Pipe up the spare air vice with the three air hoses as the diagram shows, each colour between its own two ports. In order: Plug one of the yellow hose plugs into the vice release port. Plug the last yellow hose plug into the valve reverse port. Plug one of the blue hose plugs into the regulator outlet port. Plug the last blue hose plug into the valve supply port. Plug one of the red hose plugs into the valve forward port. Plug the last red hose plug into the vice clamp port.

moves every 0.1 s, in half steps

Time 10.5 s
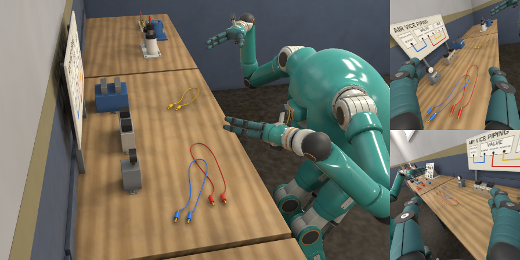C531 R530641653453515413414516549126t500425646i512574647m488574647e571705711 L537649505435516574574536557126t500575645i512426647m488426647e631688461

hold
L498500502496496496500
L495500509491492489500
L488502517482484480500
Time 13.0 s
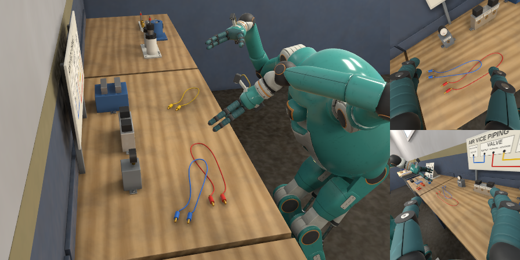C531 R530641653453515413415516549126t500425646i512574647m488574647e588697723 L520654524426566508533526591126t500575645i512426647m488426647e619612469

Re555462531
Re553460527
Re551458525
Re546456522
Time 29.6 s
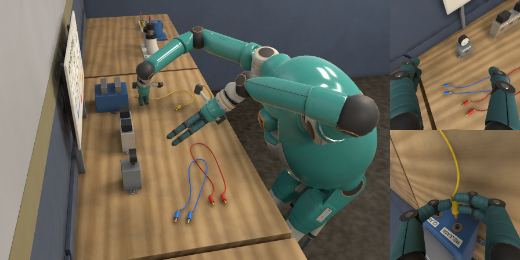C531 R441705663483578560515562423005t500487629i512506631m488511630e504642679 L491654505426567508533526591126t500575645i512426647m488426647e590612451

R492502499
hold
hold
R492500497500504500500
R483498494500506500500
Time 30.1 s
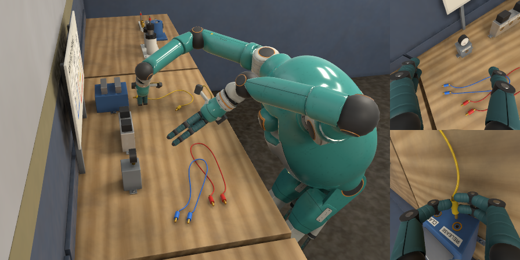C531 R439705663483578560514562423005t500487629i512506631m488511630e503642677 L491654505426567508533526591126t500575645i512426647m488426647e590612451

R479498492500508500500
R481496492500508500500
R483498494
R486498495
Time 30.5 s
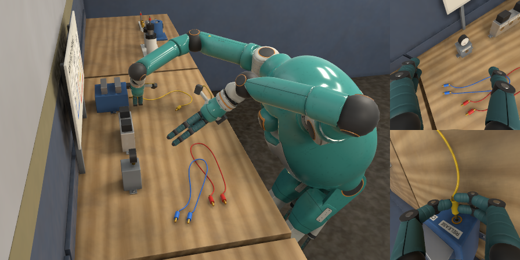C531 R435705662486578560510562422005t500487629i512506631m488511630e500643673 L491654505426567508533526591126t500575645i512426647m488426647e590612451

R486500497
R488500497
R488500497
R486500497
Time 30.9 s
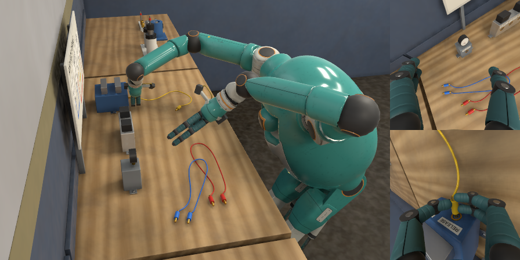C531 R433705661487578561510562422005t500487629i512506631m488511630e499644671 L492654505426566508533526591126t500575645i512426647m488426647e590612451

hold
hold
R490498499502504496500
R486498495503506490500
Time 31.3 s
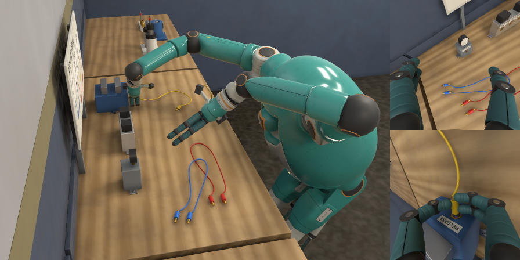C531 R432704661488578561511562422005t500487629i512506631m488512630e498644669 L492654505426566508533526591126t500575645i512426647m488426647e590612451

R481498494
R480500496
R478500496
R476500496
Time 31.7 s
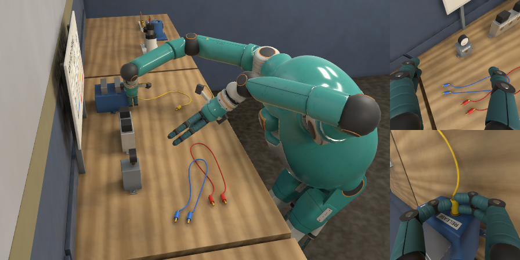C531 R431704660492578562512562423005t500487629i512507631m488511630e496645665 L492654505426566508533526591126t500575645i512426647m488426647e590612451

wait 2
R482500498
hold
R484500498
R494500499
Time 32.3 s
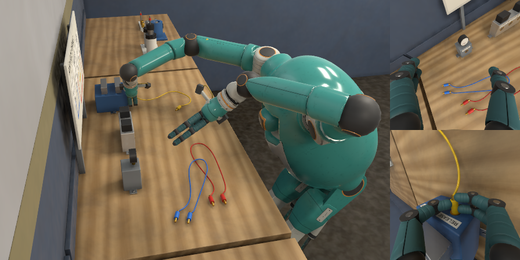C531 R431704660492578562512563423005t500487629i512507631m488511630e496645665 L492654505426566508533526591126t500575645i512426647m488426647e590612451

R504500502
R506500501
hold
R504500502500502498500
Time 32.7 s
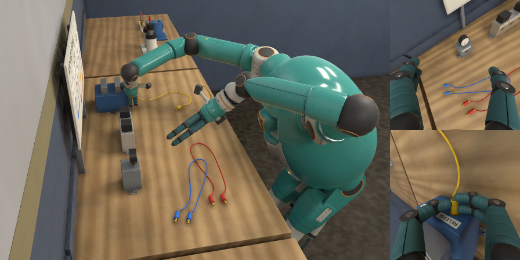C531 R431704660491578562512563423005t500486629i512506631m488511630e496645666 L491654505426567508533526591126t500575645i512426647m488426647e590612451

hold
hold
R502500502m500487494
R500500502t500510493i500492494m500492496
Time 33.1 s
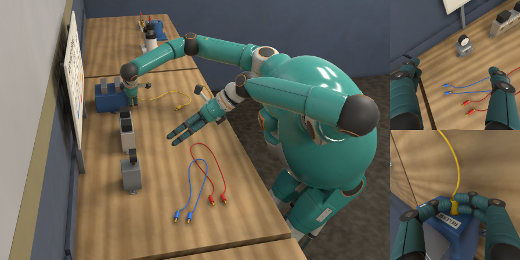C531 R431704660492578562512562423005t500486629i512506631m488511630e496645666 L491654505426567508533526591126t500575645i512426647m488426647e590612451

Rt500501498i500504498m500501499
Rt500494500i500512499m500508500
Rt500492501i500513500m500508501
Rt500492501m500508501
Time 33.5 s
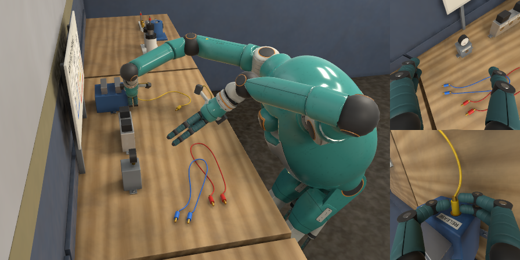C531 R431704661492578562512562423017t500482629i512515630m488517630e496645666 L491654505426567508533526591126t500575645i512426647m488426647e590612451

Rt500497500i500504500m500504500
Ri500501500m500501500
R502496498
R511480491
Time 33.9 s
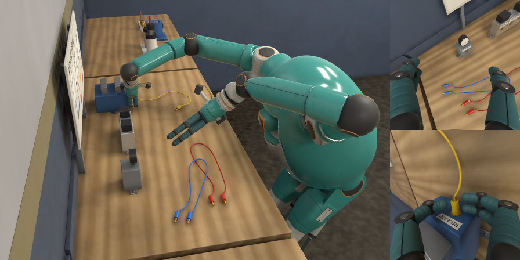C531 R431704660492578562512562423024t500479629i512520630m488520631e496645666 L491654505426567508533526591126t500575645i512426647m488426647e590612451

R525464484496496502500
R543458482483482508500
R557458485469470513500
R564470492463460517500
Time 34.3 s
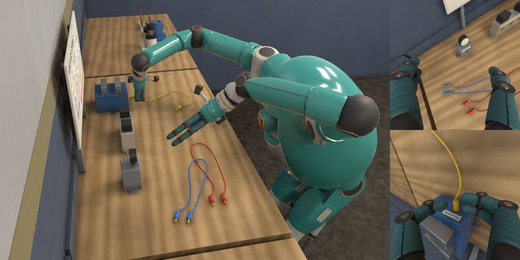C531 R437697657484582554516557419023t500479629i512520630m488520631e504639678 L491654505426567508533526591126t500575645i512426647m488426647e590612451

R564490496464454521500
R568500498472446519500
R574502495481440510500
R578502493493440493500
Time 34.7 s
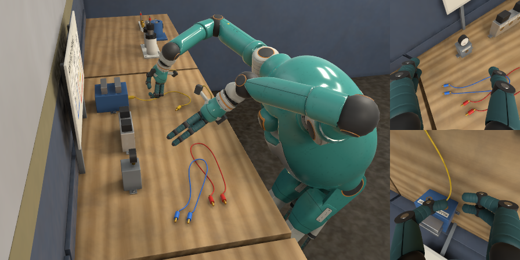C531 R453695655456587521544541420023t500479629i512520630m488520631e528634699 L491654505426567508533526591126t500575645i512426647m488426647e590612451

R573502491508444475500
R565502490506448461500
R558502493500456452500
R558508495493462448500
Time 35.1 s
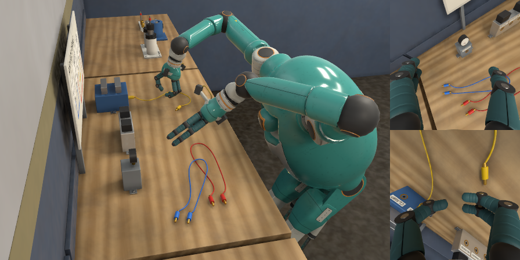C531 R468695653474596509579527445023t500479629i512520630m488520631e534632703 L491654505426567508533526591126t500575645i512426647m488426647e590612451

R560516494489466451500
R556524493491474465500
R548530494494482480500
R532524495
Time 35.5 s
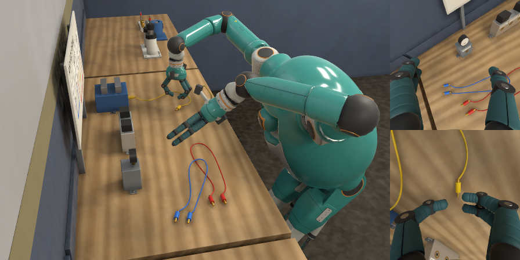C531 R481700651498600500592501462023t500479629i512520630m488520631e535632703 L491654505426567508533526591126t500575645i512426647m488426647e590612451

R514510499
R502502500500500498500
hold
hold
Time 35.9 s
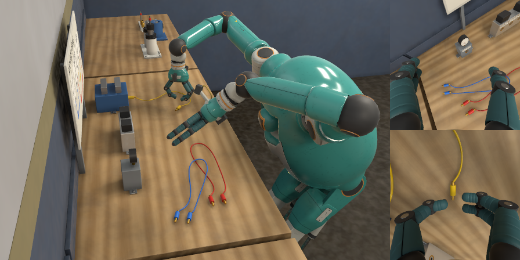C531 R482701651500600500593500463023t500479629i512520630m488520631e535633703 L491654505426567508533526591126t500575645i512426647m488426647e590612451

R500510504498502502500
R501524508496504502500
R501534512494506503500
R501540512494508503500
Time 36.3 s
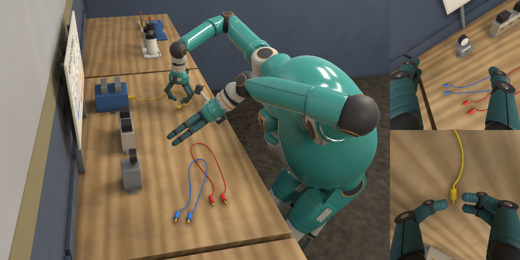C531 R482706653499600497592500460023t500479629i512520630m488520631e537633704 L491654505426567508533526591126t500575645i512426647m488426647e590612451

R501540510
R500536504498502500500
R498528500
R500520500
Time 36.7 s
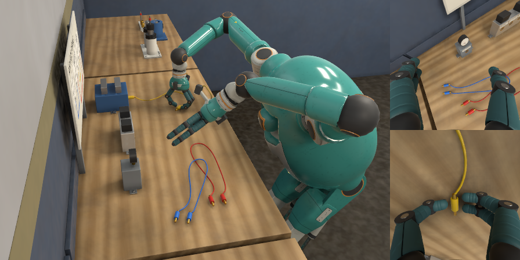C531 R482714654498600495591500458023t500479629i512520630m488520631e537634704 L491654505426567508533526591126t500575645i512426647m488426647e590612451

R500512500
hold
hold
Rt500502501i500499501m500498500
Rt500505501i500496501m500495500
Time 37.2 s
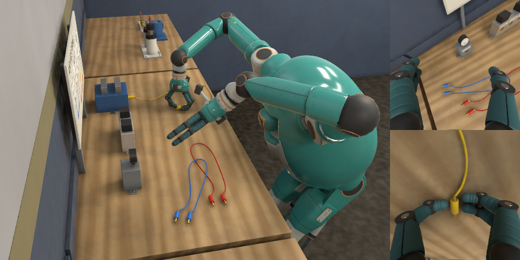C531 R482715654498600495591500458022t500480629i512519630m488519631e537634704 L491654505426567508533526591126t500575645i512426647m488426647e590612451

hold
Rt500504500i500496501m500495500
Rt500503500i500496500m500495500
Rt500503500i500495500m500495500
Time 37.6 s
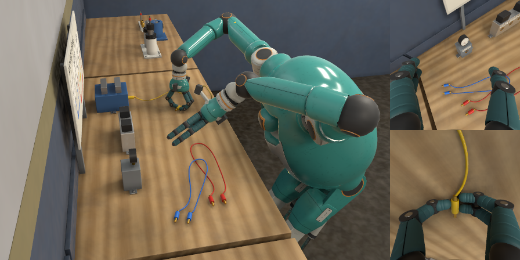C531 R482715654498600495591500458012t500485629i512515630m488514631e537634704 L491654505426567508533526591126t500575645i512426647m488426647e590612451

Rt500503500m500498500
Rt500498500i500496501m500501500
Ri500496500
Rt500501499i500499500m500498499
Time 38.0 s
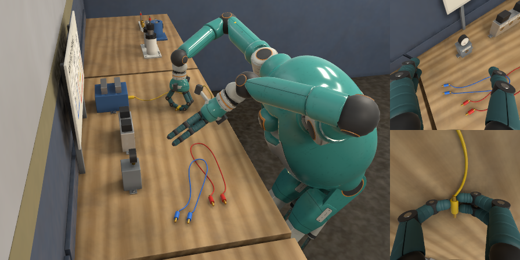C531 R482715654498600495591500458011t500484629i512510630m488513631e537634704 L492654505426567508533526591126t500575645i512426647m488426647e590612451

R500502502t500508497i500496498m500493497
Rt500513493i500492495m500489494
Rt500515491i500489494m500487493
hold
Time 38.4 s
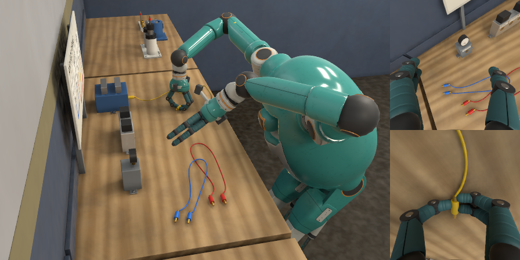C531 R482715654498600495591500458006t500487628i512510629m488512630e537634704 L491654505426567508533526591126t500575645i512426647m488426647e590612451

hold
hold
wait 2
R500478500500502502500
R498452496498506504500
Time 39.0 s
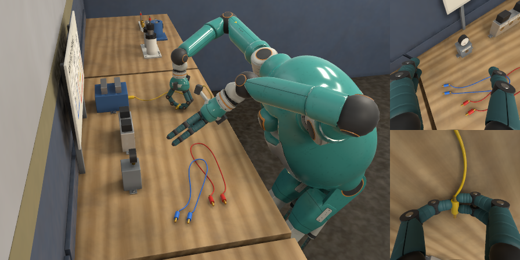C531 R482713654498600495590500457006t500487628i512510629m488511630e537634705 L491654505426567508533526591126t500575645i512426647m488426647e590612451

R490430479496518516500
R480420458491528529500
R473434442483536538500
R468460435478540540500
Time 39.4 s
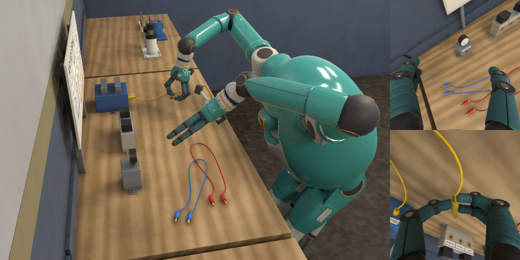C531 R477697644473596490577515437006t500487628i512510629m488511630e542631706 L491654505426566508533526591126t500575645i512426647m488426647e590612451

R466480433467540533500
R463490431456538524500
R462498433449534509500
R462504433447530493500
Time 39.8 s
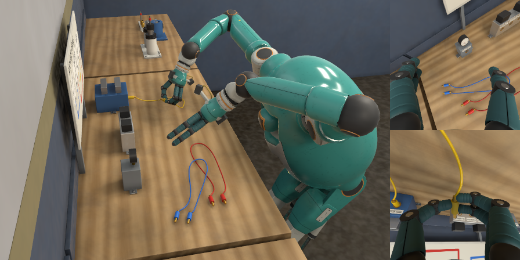C531 R469695629456585470555499417006t500487628i512510629m488511630e540631705 L491654505426567508533526591126t500575645i512426647m488426647e590612451

R462512439453524472500e452512480
R463518445462516455500e435512470
R463516451471510446500
R463522453476506440500
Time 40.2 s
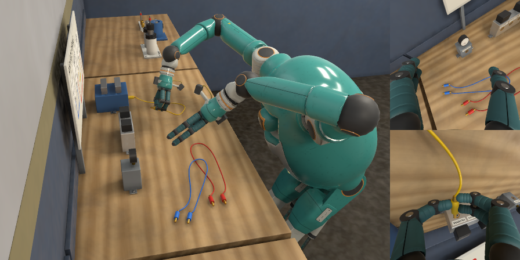C531 R462699617481586452538461416006t500487628i512510629m488511630e527635699 L491654505426567508533526591126t500575645i512426647m488426647e590611451

R455524450481504444500
R449526447483506451500
R452524454491506469500
R461520466497504486500
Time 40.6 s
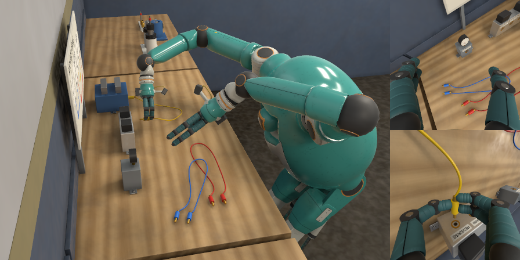C531 R452704606505583444520444420006t500487628i512510629m488511630e509643685 L491654505426567508533526591126t500575645i512426647m488426647e590611451

R476510482
hold
hold
hold
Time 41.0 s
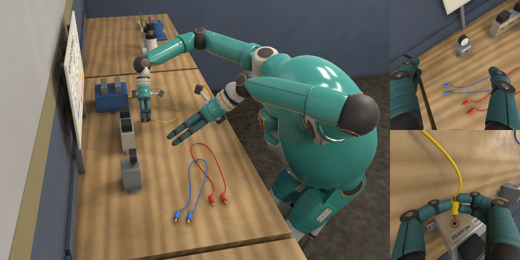C531 R450705605505583444520444420006t500487628i512510629m488511630e506644682 L491654505426567508533526591126t500575645i512426647m488426647e590611451

R500500500
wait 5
R498500500
R490500501500498500500
R480502500500494500500e486498481
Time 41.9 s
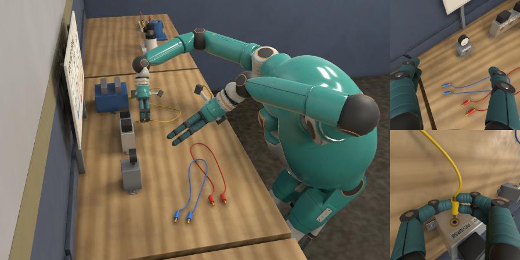C531 R449705605506583444521444420006t500487628i512510629m488511630e506645682 L491654505426567508533526591126t500575645i512426647m488426647e590611451

R480502498e486502481
R484498496e491502487
R486500497
R488500499
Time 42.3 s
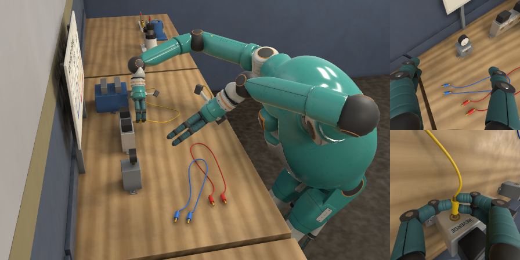C531 R445705604507583444522444420006t500487628i512510629m488511630e503645678 L491654505426567508533526591126t500575645i512426647m488426647e590612451

R490500499
R488500497
hold
hold
